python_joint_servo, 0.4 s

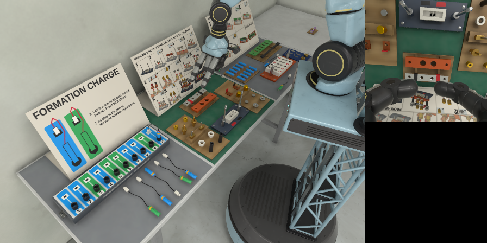R joints 30 20 27 135 -19 28 -61, 503 -50 211, 1 0 -100, 29 96 0, 23, tips 0 -24 157, 30 125 157, 0 22 160, -30 125 157. Torso joints 581. Base. Camera 245 956 915, 27 -66 -70, -92 -38 1
arm.servo_j([0.531, 0.357, 0.468, 2.354, -0.340, 0.485, -1.068])
arm.gripper.move(0.023)
arm.move_thumb(0.000, -0.024, 0.157)
arm.move_index(0.030, 0.125, 0.157)
arm.move_middle(0.000, 0.022, 0.160)
arm.move_ring(-0.030, 0.125, 0.157)
torso.move(0.581)
base.move(0.000, 0.000, 0.000)

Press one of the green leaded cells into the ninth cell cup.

arm.servo_j([0.754, 0.310, 0.469, 2.416, -0.313, 0.470, -1.314])
